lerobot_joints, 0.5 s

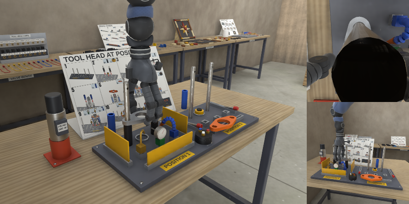R joints 107 17 -122 95 -62 13 -22, 790 -31 908, 0 0 -100, -99 -15 0, 70, tips 0 -47 177, 15 46 178, -15 45 178. Torso joints 712. Base. Camera 180 291 1213, 80 -48 -36, -51 -86 0
{"j1.pos": 106.7, "j2.pos": 17.0, "j3.pos": -122.1, "j4.pos": 95.3, "j5.pos": -62.0, "j6.pos": 13.2, "j7.pos": -21.7, "grip.pos": 46, "thumb_x.pos": 0.0, "thumb_y.pos": -47.0, "thumb_z.pos": 176.6, "index_x.pos": 15.2, "index_y.pos": 45.8, "index_z.pos": 178.4, "middle_x.pos": -15.2, "middle_y.pos": 45.3, "middle_z.pos": 178.0, "t1.pos": 712.1, "forward.pos": 0.0, "left.pos": 0.0, "turn_left.pos": 0.0}

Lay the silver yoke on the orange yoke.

{"j1.pos": 106.6, "j2.pos": 16.9, "j3.pos": -122.1, "j4.pos": 95.2, "j5.pos": -62.0, "j6.pos": 13.1, "j7.pos": -21.7, "grip.pos": 46, "thumb_x.pos": 0.0, "thumb_y.pos": -47.4, "thumb_z.pos": 176.5, "index_x.pos": 15.2, "index_y.pos": 46.1, "index_z.pos": 178.4, "middle_x.pos": -15.2, "middle_y.pos": 45.6, "middle_z.pos": 178.0, "t1.pos": 712.1, "forward.pos": 0.0, "left.pos": 0.1, "turn_left.pos": 0.0}
